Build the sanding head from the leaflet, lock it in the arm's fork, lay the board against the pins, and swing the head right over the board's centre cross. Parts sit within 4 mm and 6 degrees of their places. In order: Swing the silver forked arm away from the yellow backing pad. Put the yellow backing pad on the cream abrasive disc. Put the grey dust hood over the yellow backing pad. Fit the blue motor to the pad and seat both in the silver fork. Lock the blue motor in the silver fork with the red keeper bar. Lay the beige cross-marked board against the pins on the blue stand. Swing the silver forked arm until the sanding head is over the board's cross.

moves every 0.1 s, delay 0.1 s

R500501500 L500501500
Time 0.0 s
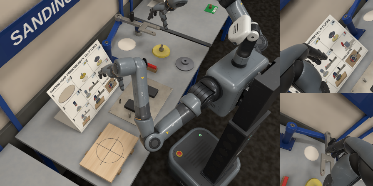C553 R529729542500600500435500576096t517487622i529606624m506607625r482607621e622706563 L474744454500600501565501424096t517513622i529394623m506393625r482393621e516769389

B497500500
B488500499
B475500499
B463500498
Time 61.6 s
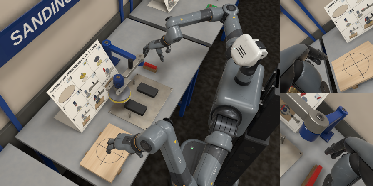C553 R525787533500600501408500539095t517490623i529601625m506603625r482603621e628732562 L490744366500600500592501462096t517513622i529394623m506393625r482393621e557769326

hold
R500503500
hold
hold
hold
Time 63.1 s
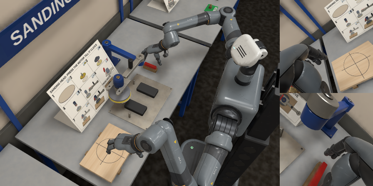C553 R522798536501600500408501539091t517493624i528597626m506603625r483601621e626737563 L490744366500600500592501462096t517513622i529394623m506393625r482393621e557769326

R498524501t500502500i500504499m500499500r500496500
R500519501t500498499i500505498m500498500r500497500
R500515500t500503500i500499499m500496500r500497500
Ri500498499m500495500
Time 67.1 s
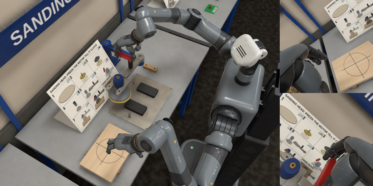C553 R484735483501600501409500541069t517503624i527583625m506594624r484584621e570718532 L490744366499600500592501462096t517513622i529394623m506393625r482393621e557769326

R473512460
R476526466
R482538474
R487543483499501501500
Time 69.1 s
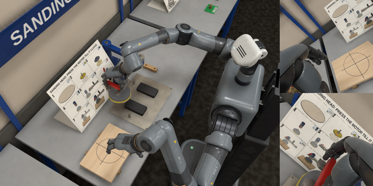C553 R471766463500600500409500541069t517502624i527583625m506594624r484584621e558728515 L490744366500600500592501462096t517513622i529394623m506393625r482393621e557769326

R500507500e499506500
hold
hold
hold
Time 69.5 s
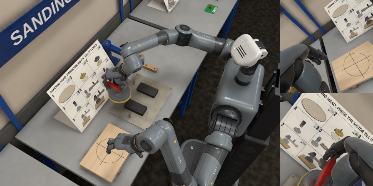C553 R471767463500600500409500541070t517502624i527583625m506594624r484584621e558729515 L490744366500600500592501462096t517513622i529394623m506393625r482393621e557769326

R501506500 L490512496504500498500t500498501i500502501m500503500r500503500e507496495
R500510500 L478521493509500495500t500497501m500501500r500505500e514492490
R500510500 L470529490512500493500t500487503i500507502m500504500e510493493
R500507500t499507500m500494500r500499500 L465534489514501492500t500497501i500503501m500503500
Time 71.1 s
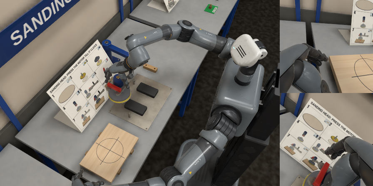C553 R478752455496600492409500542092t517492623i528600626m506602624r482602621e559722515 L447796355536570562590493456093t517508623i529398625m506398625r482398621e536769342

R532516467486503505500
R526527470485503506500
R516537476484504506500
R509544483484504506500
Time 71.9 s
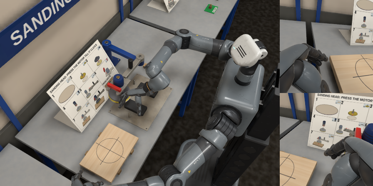C553 R491779434474584452415504553091t517492623i528597626m506602624r482602621e562744524 L447796355535571561590493457093t517508623i529398625m506398625r482398621e535768343

R500547491487504505500
R500538493489504504500
R500522496494502503500
R501510499498500501500
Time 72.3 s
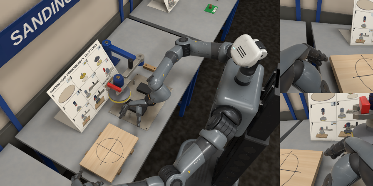C553 R490796430465572439418508556091t517492623i528597626m506602624r482602621e565759525 L447796355535571561590493457093t517508623i529398625m506398625r482398621e535768343

hold
hold
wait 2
L501504500
L501505501
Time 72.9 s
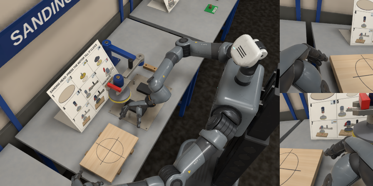C553 R490796430465571439417508556091t517492623i528597626m506602624r482602621e566761526 L447796355535571561590493457093t517508623i529398625m506398625r482398621e535768343

L500505501
hold
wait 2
Lm500502500
Lt500502500i500499500m500519498r501510501
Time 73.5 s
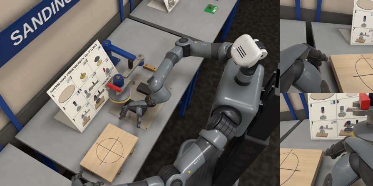C553 R490796430465571439417508556091t517492623i528597626m506602624r482602621e566761526 L447797355535571561590493457093t517508623i529398625m506398625r482398621e535769343

Lt500503499i500497499m500542484r503539492
Lt500504499i500497499m500551462r504557469
Lt500503499m500537458r503548453
Lr501522456
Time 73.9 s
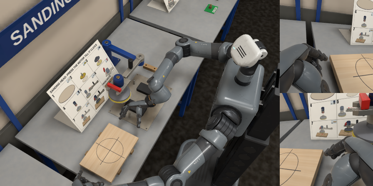C553 R490796430465571439417508556091t517492623i528597626m506602624r482602621e566761526 L447797355535571561590493457072t517511622i529396624m506448598r487448602e535769343

Lm500504489
Lm500501494
Lm500500495r500500497
hold
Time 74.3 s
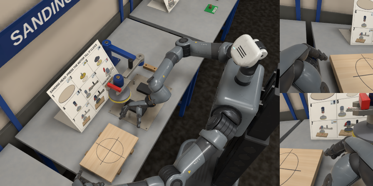C553 R490796430465571439417508556091t517492623i528597626m506602624r482602621e566761526 L447797355535571561590493457070t517513622i529395624m506456577r487460568e535769343

hold
Ri501505499m500498500
Rt500498499i501506498m500482497r501490501
Rt500497499i501507498m500455482r503463492
Rt500496499m500448459r505442465
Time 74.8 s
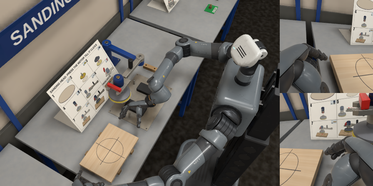C553 R490796430465571439417508556090t517492623i528600625m506596624r483600621e566761526 L447797355535571561590493457070t517513622i529395624m506456575r487460567e535769343

Rt500496499i500503499m500464457r503452450
Rm500486470r501477459
hold
Rm500499496r500499493
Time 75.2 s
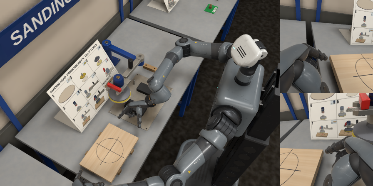C553 R490796430465571439417508556071t517487622i529604624m506544579r487540575e566761526 L447797355535571561590493457070t517513622i529395624m506456575r487460567e535769343

Rr500501496
Rr500501497
hold
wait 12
R494515498t500504501i500497500 L500512506t500491502i499504501
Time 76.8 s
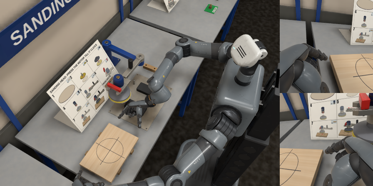C553 R490796430465571439417508556070t517487622i529603624m506543575r487540567e566761526 L447797355535571561590493457070t517513622i529395624m506456575r487460567e535769343

R489527496t500509502i500496501 L499522511i499505501
R488533495t500509501i500497500 L499528512t500492501i499504500
R490534495t500506501i500499499 L499529511499499500500i500502499
R494528495i500501499 L502525509
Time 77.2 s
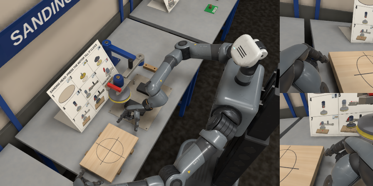C553 R486807428466571439417508556057t517496623i528596627m506543575r487540567e565765521 L447805359536571561590492457057t517503624i528404626m506456575r487460567e536773345

R496521494i500502498 L504520508500500500500
R496516494 L505513508t500499501i500498500
R495513493499501500500 L504508509t500501500i500501500
R496509495t500504500i500499500 L502505507
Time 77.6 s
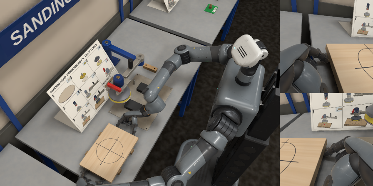C553 R484812425466572440417507556056t517497624i528596626m506543575r487540567e564767517 L448811362535571561590492457057t517503624i528403625m506456575r487460567e538777345

R498504500t501514501i499488502m500500497r500500497 L501503504t501496501i500504501
Rt501520501i499481502 Lt501488501i499510501m500500497r500500497
Rt501512501i499488501m500500497r500500497 Lt501485501i499513501
R501500501t500499500i500499499m500500497r500500497 L501500502t501487501i499512501m500500497r500500497
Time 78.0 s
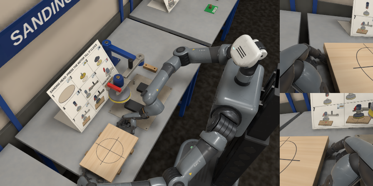C553 R483814423465572439418507556041t516508625i527587627m506543573r487540565e564768516 L449812364535571561590492457052t516499624i528407626m506456574r487460566e539778345

R503492502t500491500i501506499m500500497r500500497 L503492502t501496500i500505500m500500497r500500497
R507482503t500490499i501508499m500500497r500500497 L507483502t501504500i501499500m500500497r500500497
R518478504t501492499i501507499m500500497r500501498 L518478504t501508499i501495499m500500497r500500497e521503483
R530480505t502494499i501505499 L529479506t501508499i501493499m500500497r500500497
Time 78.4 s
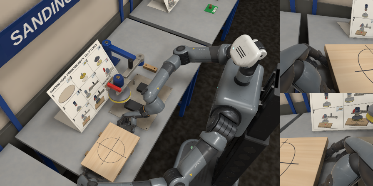C553 R484811424465571439418508556043t515506625i527587626m506544569r487540561e564766517 L449809364535571561590492457037t516489625i527417626m506456570r487460562e541779343

R536482510t502495500i501504500m500500501r500501501e511498522 L536483511t502507499i501494499r500499498
R536486517t502496500r500500502e514498526 L535486518t502506500i501495500m500500501r500499500
R532492527t502497500i500502500m500500503r500500503 L531491529501500500500t502505500i501496500r500499502
R528497535i500502500m500500503 L527497537m500500503r500500503
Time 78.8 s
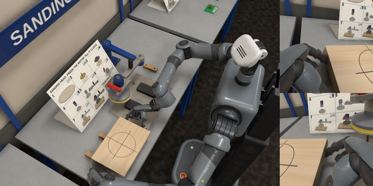C553 R498802429465571439418507556051t515500624i528592626m506543569r487541561e568764527 L463800369535571561590492457048t515497624i528410626m506456567r487459559e556783335

R525500540r500499502 L525500541t502503500i500498500m500500503r500501503
R525502541t502498500m500500502 L524501542m500500503r500501503
R525501540t502499500r500500501 L524501542
R524501540t502501500i500498500 L524501542t502501500
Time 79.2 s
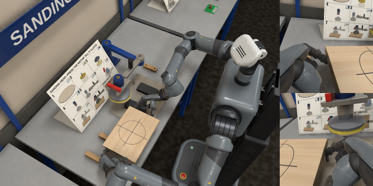C553 R509801446465571439418507556053t515499624i528594626m506543572r487540564e581761543 L475799386535571561590492457052t515500624i528407626m506456571r487460563e566789334

R524502540t502504500i500496500m500500498r500501499 L523502541t502498500i500502500
R524502541m500500497r500500497 L523502542t502496501i500504500m500500498r500499498
R524502541t502501501i500499500r500500497 L524502542500500501500m500500497r500500497
R524502540t502499500i500501500 L524502541t502499500i500501500m500500497r500500497
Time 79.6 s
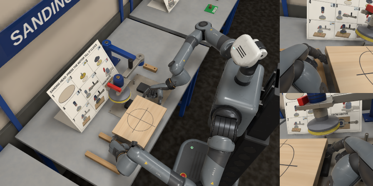C553 R520801464465571439418507556049t515502624i528591626m506543571r487541563e599754556 L485799404536571561590492457051t515499624i528408626m506456572r487459564e572793335

R525502540t502498500i500502500 L524502542t502501500i500499500r500500499
R524502540t502498500m500500501r500500501 L523502542t502502500i500498500
R524502540t502497500i500502500r500500502 L523502542t502502500i500497500m500500501r500500501
R524502540m500500502 L523502541t502502500m500500502r500500502
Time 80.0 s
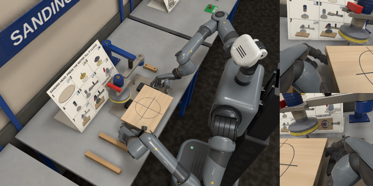C553 R530801481465571439418507556050t515501624i528592626m506543570r487541561e622742563 L496799422535571561590492457050t515499624i528409626m506456569r487459561e574795337

R522501538r500500502 L522502539t502502500m500500503r500500502
R519501533m500500502 L519502534t502499500i500502500
R512502519t502500500i500499500 L511502520t503496500i500505500m500500499r500500499
Rt502501500m500500499 L504503506t503494500i500506500m500500497r500500497
